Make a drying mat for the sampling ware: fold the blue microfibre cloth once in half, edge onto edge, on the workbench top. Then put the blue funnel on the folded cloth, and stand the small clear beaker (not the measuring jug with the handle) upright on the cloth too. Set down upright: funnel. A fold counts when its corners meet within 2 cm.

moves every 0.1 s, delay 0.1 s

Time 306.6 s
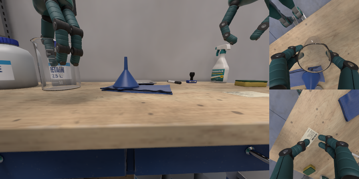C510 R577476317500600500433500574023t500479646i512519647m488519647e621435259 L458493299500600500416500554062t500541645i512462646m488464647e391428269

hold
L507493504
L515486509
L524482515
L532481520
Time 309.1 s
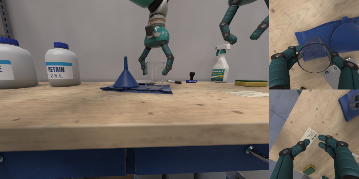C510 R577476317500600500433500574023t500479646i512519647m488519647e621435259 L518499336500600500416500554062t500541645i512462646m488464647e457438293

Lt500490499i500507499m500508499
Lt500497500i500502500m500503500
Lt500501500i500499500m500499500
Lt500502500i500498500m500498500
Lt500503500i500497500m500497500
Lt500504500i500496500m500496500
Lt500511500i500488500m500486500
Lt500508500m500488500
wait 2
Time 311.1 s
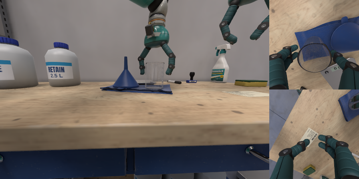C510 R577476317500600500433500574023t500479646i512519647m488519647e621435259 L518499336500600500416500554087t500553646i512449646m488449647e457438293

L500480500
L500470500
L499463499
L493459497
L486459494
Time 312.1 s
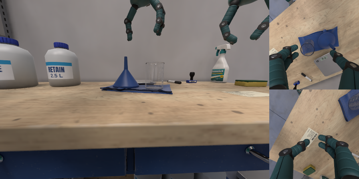C510 R577476317500600500433500574023t500479646i512519647m488519647e621435259 L504466330500600500416500554087t500553646i512448646m488449647e447423287

L482489492
L490495496
hold
hold
hold
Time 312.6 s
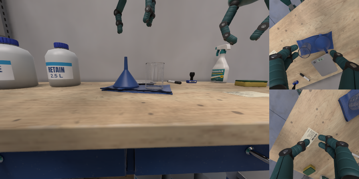C510 R577476317500600500433500574023t500479646i512519647m488519647e621435259 L497462328500600500416500554087t500553646i512448646m488449647e439419284

hold
hold
hold
hold
hold
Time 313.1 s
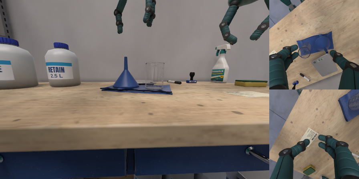C510 R577476317500600500433500574023t500479646i512519647m488519647e621435259 L497462328500600500416500554087t500553646i512448646m488449647e439419284

hold
hold
hold
hold
hold
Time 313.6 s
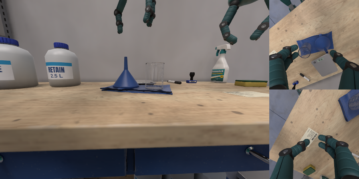C510 R577476317500600500433500574023t500479646i512519647m488519647e621435259 L497463328500600500416500554087t500553646i512448646m488449647e439419284

done
